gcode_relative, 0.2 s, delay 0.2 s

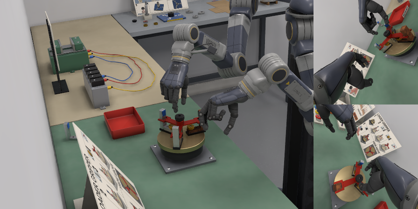R 515 172 1045, 0 0 -100, 70 71 0, 28, tips 15 17 125, 15 76 125, 6 44 74, -10 40 66, -21 39 60. L 469 360 1043, 33 13 -94, -83 51 -22, 46, tips 15 -16 124, 24 -77 125, 6 -77 125, -10 -40 66, -22 -39 60. Base. Camera 921 1373 1673, -24 -87 -44, -95 30 -8

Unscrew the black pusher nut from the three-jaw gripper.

T1 G91 G1 X0.2 Y-0.5 Z-12.4 A0.0 B0.0 C0.0 S24.7
T1 M100 (thumb) 0.1 -2.9 0.4
T1 M100 (index) -0.5 2.3 0.5
T1 M100 (ring) -1.0 -0.1 0.7
T1 M100 (little) -0.2 -1.0 -0.1
T2 G91 G1 X0.0 Y0.0 Z0.0 A0.0 B0.0 C0.0 S45.9
